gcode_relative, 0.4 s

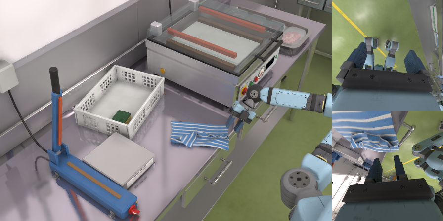R 142 -715 928, 53 23 -81, -83 30 -46, 32. L 575 -14 1030, 0 0 -100, 0 -100 0, 94. Camera 609 421 2071, -11 -74 -66, -99 15 1

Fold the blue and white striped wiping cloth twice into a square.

T1 G91 G1 X-3.1 Y3.3 Z28.2 A-2.4 B5.7 C-0.2 S35.9
T2 G91 G1 X0.0 Y0.1 Z0.0
